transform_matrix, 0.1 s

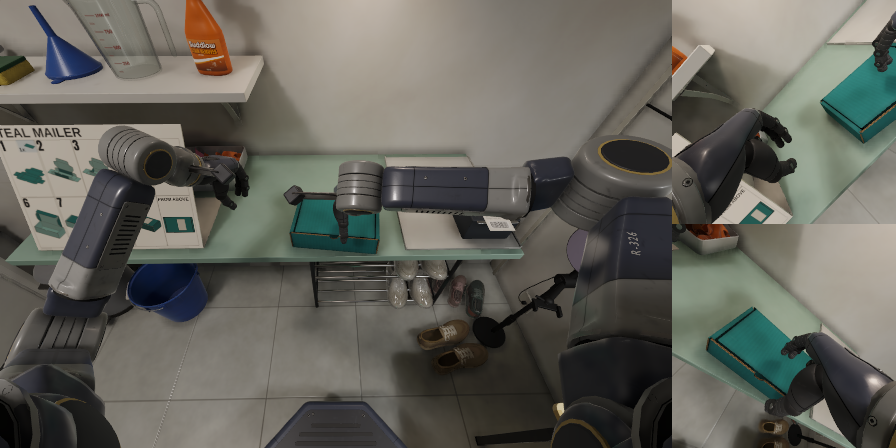R 515 -15 104, 1 0 -100, 100 2 1, 77, tips 15 2 124, 23 92 126, 6 95 125, -10 41 66, -22 39 59. L 549 225 151, 9 -3 -100, -96 26 -9, 24, tips 15 -27 125, 24 -67 126, 6 -67 125, -10 -40 66, -21 -39 60. Base. Head 0 49. Camera 112 1 561, 66 0 -75, 0 -100 0
right matrix: -0.022 1.000 0.014 0.515 1.000 0.022 0.004 -0.015 0.003 0.014 -1.000 0.104; gripper: 0.077; thumb: 0.015 0.002 0.124; index: 0.023 0.092 0.126; middle: 0.006 0.095 0.125; ring: -0.010 0.041 0.066; little: -0.022 0.039 0.059
left matrix: -0.257 -0.962 0.087 0.549 -0.966 0.256 -0.027 0.225 0.004 -0.091 -0.996 0.151; gripper: 0.024; thumb: 0.015 -0.027 0.125; index: 0.024 -0.067 0.126; middle: 0.006 -0.067 0.125; ring: -0.010 -0.040 0.066; little: -0.021 -0.039 0.060
base: 0.000 0.000 0.000
head: -0.001 0.851

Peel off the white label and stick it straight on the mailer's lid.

right matrix: -0.009 0.999 -0.053 0.517 1.000 0.010 0.004 -0.056 0.004 -0.052 -0.999 0.124; gripper: 0.075; index: 0.024 0.092 0.126; middle: 0.006 0.093 0.125; little: -0.022 0.039 0.060
left matrix: -0.257 -0.962 0.087 0.549 -0.966 0.256 -0.027 0.225 0.003 -0.091 -0.996 0.150; index: 0.024 -0.067 0.125; middle: 0.006 -0.066 0.125; little: -0.021 -0.039 0.059
